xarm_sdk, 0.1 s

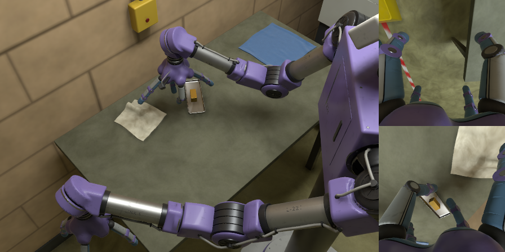R 593 -348 95, 2 4 -100, 47 -88 -3, 40, tips 0 -28 179, 145 0 158, 0 31 179, -146 0 157. L 736 258 92, 0 0 -100, 0 -100 0, 195, tips 0 110 179, 110 0 179, 0 -110 179, -110 0 179. Camera 365 682 1244, 11 -61 -79, -99 -14 -3
right.set_servo_cartesian([592.7, -348.4, 95.2, -178.4, -2.1, 27.9])
right.set_gripper_position(174)
right.move_thumb(0.0, -28.1, 178.9)
right.move_index(145.5, 0.0, 157.8)
right.move_middle(-0.4, 31.5, 179.0)
right.move_ring(-145.7, 0.0, 157.5)
left.set_servo_cartesian([736.2, 257.9, 92.5, -179.9, 0.0, 0.0])
left.set_gripper_position(850)
left.move_thumb(0.0, 109.8, 178.8)
left.move_index(109.9, 0.0, 178.8)
left.move_middle(0.0, -109.9, 178.8)
left.move_ring(-109.9, 0.0, 178.8)

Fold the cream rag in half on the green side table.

right.set_servo_cartesian([617.7, -319.9, 90.2, -179.1, -1.3, 38.4])
right.set_gripper_position(167)
right.move_thumb(0.0, -28.8, 178.2)
right.move_index(146.0, 0.0, 158.4)
right.move_middle(-0.4, 28.5, 179.0)
right.move_ring(-145.9, 0.0, 157.0)
left.set_servo_cartesian([736.3, 258.1, 92.4, -180.0, 0.0, 0.0])
